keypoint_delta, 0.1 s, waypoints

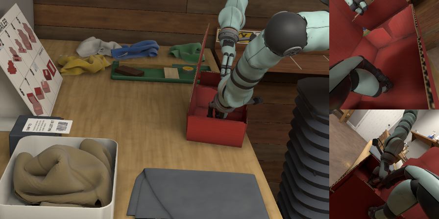R 229 519 1482, -5 97 -24, -20 -25 -95, 52, tips 12 9 104, 18 73 105, 4 73 105. L 201 632 1349, 8 99 14, 44 9 -89, 0, tips 11 -41 102, 17 -38 104, 3 -39 102. Base. Camera 645, 3 40 92, 100 -7 0

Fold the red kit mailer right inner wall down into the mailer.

R507499525497503489495485473t502489499i500499500m500499500 L500505499502500501501500501t506479487i498516491m501506498 B500500500
